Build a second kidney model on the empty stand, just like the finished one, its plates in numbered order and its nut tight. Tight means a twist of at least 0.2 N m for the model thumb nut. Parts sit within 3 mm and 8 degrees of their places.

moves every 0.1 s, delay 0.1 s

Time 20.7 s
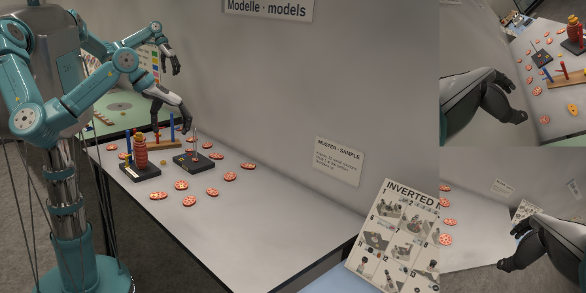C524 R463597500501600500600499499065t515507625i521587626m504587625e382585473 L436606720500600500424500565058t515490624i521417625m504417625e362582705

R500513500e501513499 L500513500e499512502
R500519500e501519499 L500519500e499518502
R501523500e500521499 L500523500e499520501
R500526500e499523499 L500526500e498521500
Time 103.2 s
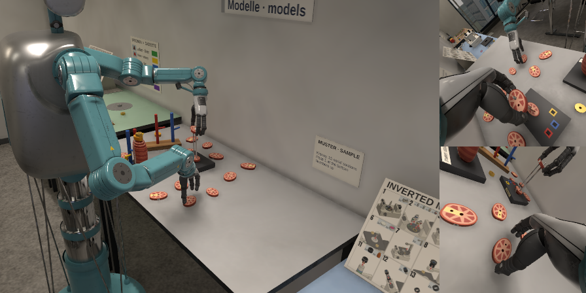C524 R471678545500600500529500596080t515499625i522594626m504594626e430617461 L474643617480598509464484592059t515493625i521420625m504419625e408587633

Lm500505500
Li500499500m500505500
Lm500505500
Lt500497500i500503500m500501500
Lt500493500i500505500m500502499
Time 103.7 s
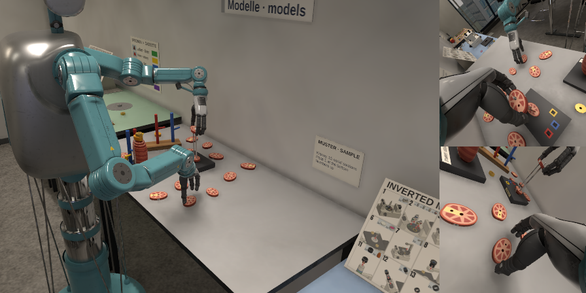C524 R471678545500600500529500596080t515499625i522594626m504594626e430617461 L474643617480598509464484592058t515495625i521420625m504423626e408587633

Lt500490500i500506500
Lt500488500i500507499m500504499
Li499508499m500505499
Lt501487499i499510498m500507498
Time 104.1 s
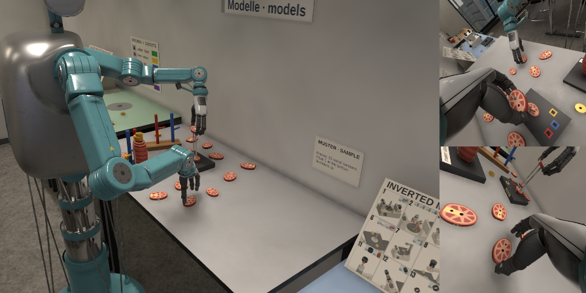C524 R471678545500600500529500596080t515499625i522594626m504594626e430617461 L474643617480598509464484592054t515492625i521422626m504423625e408587633

Lm500507499
hold
Li500509499
hold
